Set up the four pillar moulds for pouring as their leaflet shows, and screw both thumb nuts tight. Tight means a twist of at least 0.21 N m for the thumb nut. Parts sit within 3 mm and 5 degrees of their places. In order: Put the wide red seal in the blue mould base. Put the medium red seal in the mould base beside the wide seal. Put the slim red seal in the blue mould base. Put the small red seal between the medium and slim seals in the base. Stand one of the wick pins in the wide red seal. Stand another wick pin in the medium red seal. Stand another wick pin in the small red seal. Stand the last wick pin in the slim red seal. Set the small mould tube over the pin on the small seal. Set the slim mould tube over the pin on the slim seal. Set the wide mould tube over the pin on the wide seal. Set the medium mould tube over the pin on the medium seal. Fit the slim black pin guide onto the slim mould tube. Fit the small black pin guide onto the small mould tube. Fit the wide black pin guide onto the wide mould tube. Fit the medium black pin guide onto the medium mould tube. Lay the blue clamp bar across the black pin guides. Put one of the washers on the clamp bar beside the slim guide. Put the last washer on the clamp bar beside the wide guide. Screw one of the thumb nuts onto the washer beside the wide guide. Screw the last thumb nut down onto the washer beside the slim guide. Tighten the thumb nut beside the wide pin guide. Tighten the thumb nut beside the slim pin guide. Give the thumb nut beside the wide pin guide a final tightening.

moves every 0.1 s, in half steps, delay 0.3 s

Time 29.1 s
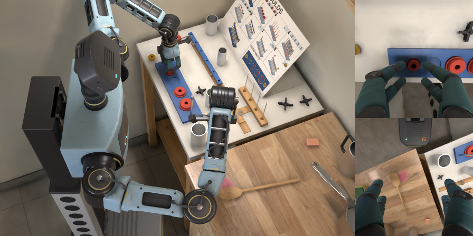C558 R530825434500600500499500600112t519434631i519566631m481566631r481434631e513800366 L493868545501600500537500407031t519523632i519477631m481476631r481523631e426780561

L509422584e492506498
L514486619e511512508
L517536643
L519564655
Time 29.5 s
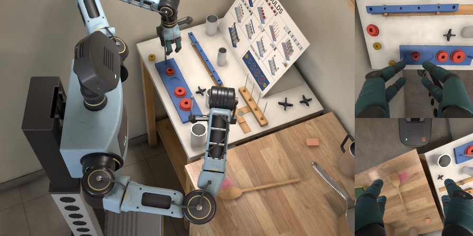C558 R530825434500600500499500600112t519434631i519566631m481566631r481434631e513800366 L493844548501600500537500407030t519523632i519477631m481476631r481524631e417777557

L520578657
L520586659
L516598638
L511612604
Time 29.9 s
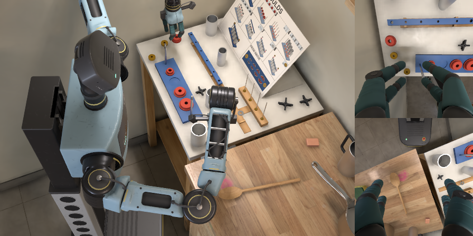C558 R530825434500600500499500600112t519434631i519566631m481566631r481434631e513799366 L496848569500600498537498407030t519523632i519477631m481476631r481523631e420779559

L505612564
L501598533
L498570512
L497542504
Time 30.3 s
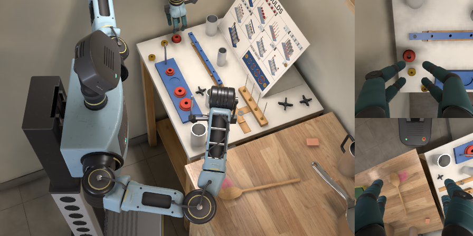C558 R530825434500600500499500600112t519434631i519566631m481566631r481434631e513799365 L499864590500600498537498407030t519523632i519477631m481476631r481523631e430785563

hold
hold
hold
hold
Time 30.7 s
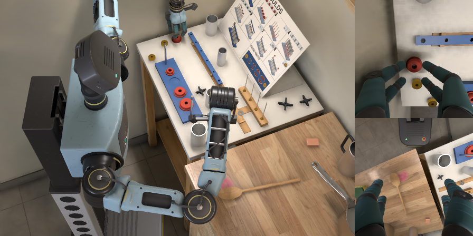C558 R530825434500600500499500600112t519434631i519566631m481566631r481434631e513799365 L500875593500600499537499407030t519523632i519477631m481476631r481523631e435788564

hold
L497508495t500504500i500495500m500496500r500504500
L495520493
L495528493i500496500
L497530495
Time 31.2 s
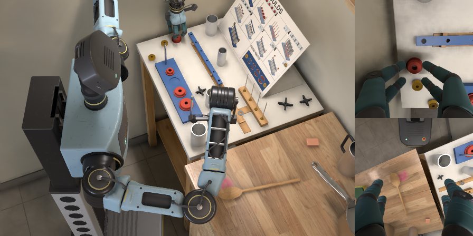C558 R530825434500600500499500600112t519434631i519566631m481566631r481434631e513799365 L500875593500600500537500407030t519523632i519477631m481476631r481523631e435788564

L499528496
L499526496
L497518495
hold
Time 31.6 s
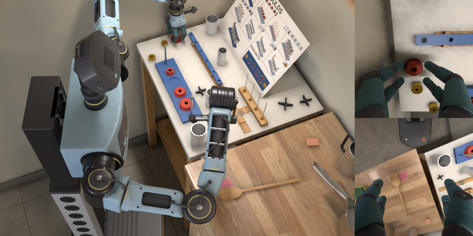C558 R530825434500600500499500600112t519434631i519566631m481566631r481434631e513799365 L499879592500600500537500407039t519527632i519473631m481473631r481527632e436789564

hold
hold
hold
Lt500488500i500512500m500512500r500488500
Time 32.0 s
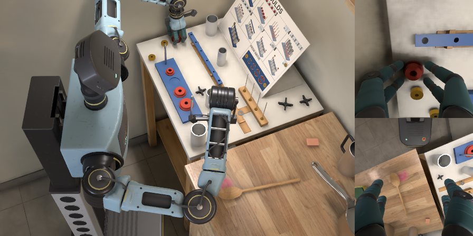C558 R530825434500600500499500600112t519434631i519566631m481566631r481434631e513799365 L499883592500600500537500407039t519527632i519472631m481472631r481527632e437790565

Lt500496499i500506499m500506499r500494499
Lt500495500i500505500m500505500
Lt500495500i500506500m500506500r500494500
Lt500495499i500506499m500505499r500494499
Lt500492497i500512496m500511496r500488496
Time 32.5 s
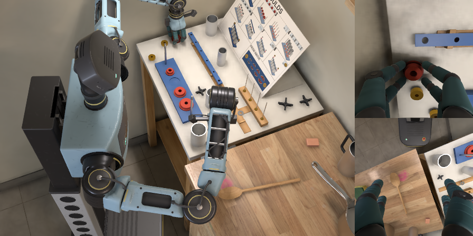C558 R530825434500600500499500600112t519434631i519566631m481566631r481434631e513799365 L499883592500600500537500407026t519521632i519479632m481478632r481521632e437790565

Lt500489496i500516494m500515494r500485494
Lt500492498i500511496m500511496r500489496
L498486498500504500500r500490497
L501466496500512500500i500511496
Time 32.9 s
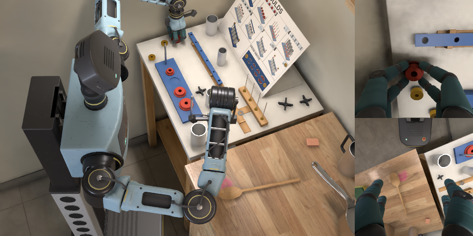C558 R530825434500600500499500600112t519434631i519566631m481566631r481434631e513799365 L499883592500600500537500407017t519517631i519483631m481483631r481516631e437790565

L511448478500526500500m500510497r500490497
L527438450500546500500e488494498
L540446418500570500500e498502500
L548464398500594500500i500512495m500511496r500489495e508508502
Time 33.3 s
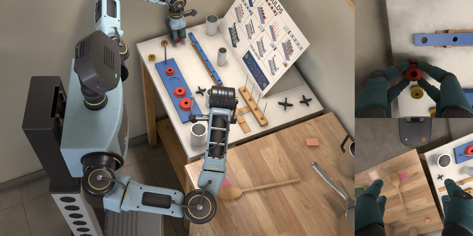C558 R530825434500600500499500600112t519434631i519566631m481566631r481434631e513799365 L499881592500600500535500406015t519515630i519484630m481485630r481515630e437789565

L545482385500610500500t499493497r500488495e516514503
L538494377500620500500i500512496r500489496
L522500374500622500500i500511496m500510496
L506502373500624500500
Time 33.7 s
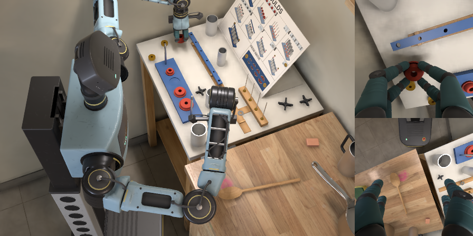C558 R530825434500600500499500600112t519434631i519566631m481566631r481434631e513800366 L505873582500600500504500400015t519515630i519484630m481485630r481515630e435789564

L487502368500618502500i500512496m500511496
L466502360498608502500
L448502358498586502500i500513495r500488495
L436502368498560500500
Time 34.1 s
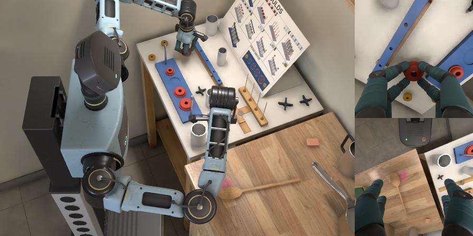C558 R530825434500600500499500600112t519434631i519566631m481566631r481434631e513800366 L509873563500600501443501418015t519515630i519484630m481485630r481515630e437790565

L437506393498534500500
L449512422
L466514450498506502500
hold
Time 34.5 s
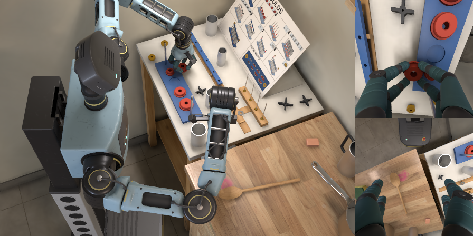C558 R530825434500600500499500600112t519434631i519566631m481566631r481434631e513800366 L504873542500600501410500456015t519515630i519484631m481485630r481515630e436788564

L491506486
L495502495
hold
hold
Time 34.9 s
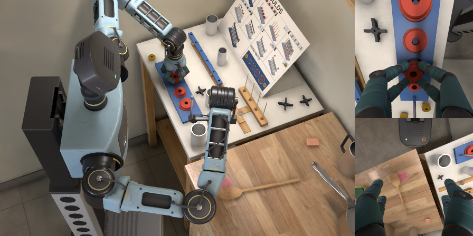C558 R530825434500600500499500600112t519434631i519566631m481566631r481434631e513800366 L497875532500600500407500463015t519515630i519484631m481485630r481515630e435787564

hold
L498508500
L498516500
L498522500
L498522500
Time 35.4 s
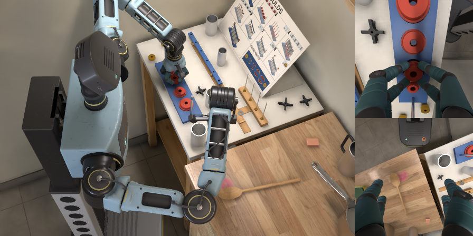C558 R530825434500600500499500600112t519434631i519566631m481566631r481434631e513800366 L497876532500600500407500463015t519515630i519484631m481485630r481515630e435787564

hold
L498508500
hold
hold
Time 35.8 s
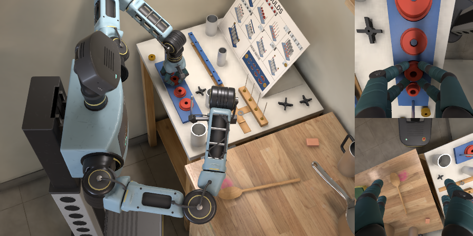C558 R530825434500600500499500600112t519434631i519566631m481566631r481434631e513800366 L497879532499600500407499463015t519515630i519484631m481485630r481515630e437788564

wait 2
Lt500495498i500510496m500509497r500491496
Lt500498499i500503499m500503499r500497499
Lt500501500i500499500m500499500r500501500
Lt500503500i500496500m500496500r500503500
